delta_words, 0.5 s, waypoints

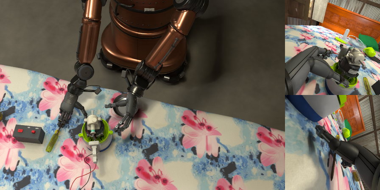R -302 1279 547, -29 94 -20, -34 -29 -89, 40, tips 90 38 56, 18 90 104, 3 91 106, -8 32 49. L -106 1131 480, -87 35 -35, -38 1 93, 81, tips 13 11 103, 18 -89 104, 3 -90 105, -11 -90 102. Camera 1273, 1 89 45, 100 -1 0

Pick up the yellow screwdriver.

R left 1 down 2 away 2 tipaway 0t500500500i500505498m502493498r500500500 L near 1 tipaway 0t500500500i500500500m500499500r500500500
